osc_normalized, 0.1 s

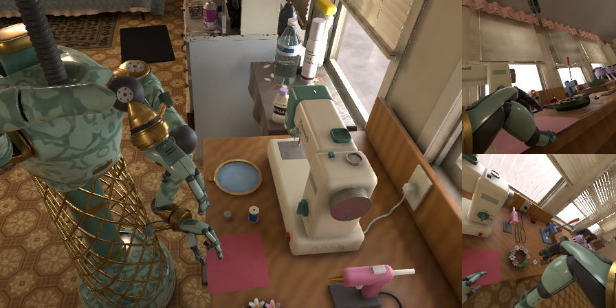R 455 -13 314, 0 0 -100, 100 0 0, 81, tips 13 -10 103, 18 89 104, 3 90 105. L 469 35 26, 80 -29 -53, -60 -41 -69, 29, tips 13 -11 105, 13 -68 106, 5 -37 63. Camera 767 -274 808, -44 56 -70, 77 64 2

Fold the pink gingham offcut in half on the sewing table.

[0.000, 0.000, 0.000, 0.000, 0.000, 0.000, -1.00, 0.000, 0.000, 0.000, 0.000, 0.000, 0.000, 0.000, 0.000, 0.000, 0.000, 0.000, 0.000, 0.000, 0.000, 0.000, 0.28, 0.000, 0.000, 0.000, 0.000, 0.000, 0.000, 0.000, 0.000, 0.000]
